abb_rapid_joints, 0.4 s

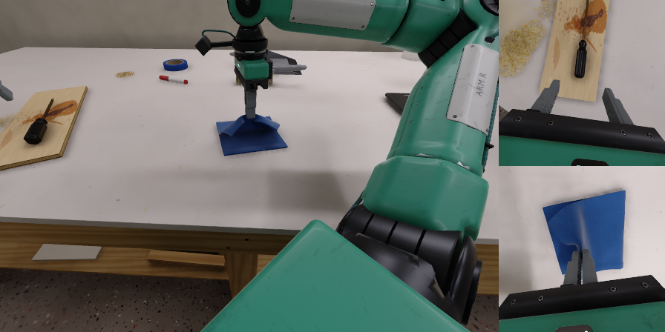R joints -24 118 46 115 121 -95 -18, 444 -359 76, -2 1 -100, 88 -48 -2, 4. L joints 118 25 -93 80 93 -78 39, 718 76 152, 50 -16 -85, -31 -95 0, 70. Torso joints 409. Camera 116 -57 306, 55 -50 -68, -67 -74 0
T_ROB_R: MoveAbsJ [-24.3,117.6,46.0,115.4,121.4,-95.2,-18.4], vmax, fine, tool0;
T_ROB_R: g_MoveTo 4.0;
T_ROB_L: MoveAbsJ [117.7,25.0,-93.0,80.0,93.3,-77.8,39.0], vmax, fine, tool0;
T_ROB_L: g_MoveTo 70.3;
Set_torso [409.3];

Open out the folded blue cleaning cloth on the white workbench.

T_ROB_R: MoveAbsJ [-30.6,124.2,45.9,96.5,127.1,-100.3,-30.5], vmax, fine, tool0;
T_ROB_R: g_MoveTo 1.8;
T_ROB_L: MoveAbsJ [117.8,25.0,-93.0,79.9,93.4,-77.8,39.0], vmax, fine, tool0;
